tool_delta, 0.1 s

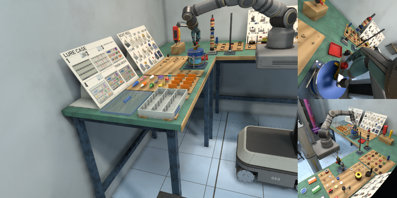R 279 272 1396, 0 100 0, 68 0 73, 13, tips 12 21 105, 13 58 104, 5 37 54. Base. Camera 1223, -5 42 91, 99 11 0

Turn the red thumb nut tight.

R500500499500500496501t500499500i500500501m500500505
